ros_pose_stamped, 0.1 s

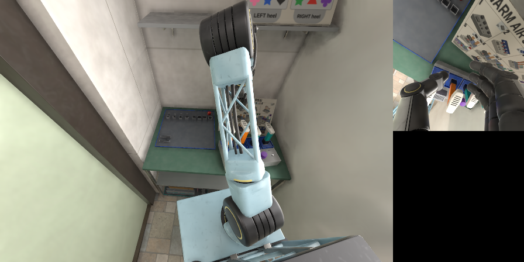R 683 -233 305, 2 -1 -100, 30 -96 2, 45, tips 0 -35 176, 30 33 178, 0 33 178, -30 33 178. Base. Camera 15 187 951, 62 -14 -77, -22 -98 0
pose: {position: {x: 0.6828, y: -0.2335, z: 0.3055}, orientation: {x: 0.989, y: 0.150, z: 0.009, w: 0.007}}
gripper: {position: 0.0450}
thumb: {thumb_x: 0.0000, thumb_y: -0.0349, thumb_z: 0.1755}
index: {index_x: 0.0303, index_y: 0.0332, index_z: 0.1781}
middle: {middle_x: 0.0000, middle_y: 0.0333, middle_z: 0.1782}
ring: {ring_x: -0.0303, ring_y: 0.0334, ring_z: 0.1780}
base: {forward: 0.0000, left: 0.0000, turn_left: 0.000}

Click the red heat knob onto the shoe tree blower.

pose: {position: {x: 0.7234, y: -0.2139, z: 0.3013}, orientation: {x: 0.956, y: 0.294, z: 0.014, w: 0.007}}
gripper: {position: 0.0453}
thumb: {thumb_x: 0.0000, thumb_y: -0.0354, thumb_z: 0.1756}
index: {index_x: 0.0303, index_y: 0.0336, index_z: 0.1781}
middle: {middle_x: 0.0000, middle_y: 0.0336, middle_z: 0.1782}
ring: {ring_x: -0.0303, ring_y: 0.0337, ring_z: 0.1780}
base: {forward: -0.0001, left: -0.0001, turn_left: 0.000}
